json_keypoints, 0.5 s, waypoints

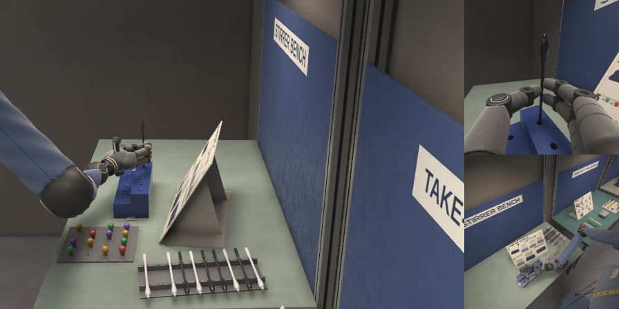R 730 121 159, 72 69 1, 69 -72 -1, 0, tips 0 -12 176, 15 11 178, -15 11 177. Base. Camera 268 -1819 866, 36 87 -34, 93 -37 3
{"arm": {"points": [643.3, 38.1, 157.9, 723.3, 128.2, 159.4, 737.2, 113.5, 159.2], "thumb": [0.0, -11.6, 176.0], "index": [15.2, 11.1, 177.5], "middle": [-15.2, 11.2, 177.5]}, "base": [0.0, 0.0, 0.000]}

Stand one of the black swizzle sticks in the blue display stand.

{"arm": {"points": [643.2, 38.0, 157.1, 720.1, 131.2, 158.3, 740.1, 110.3, 158.0], "thumb": [0.0, -16.8, 176.6], "index": [15.2, 16.0, 177.9], "middle": [-15.2, 16.0, 178.0]}}
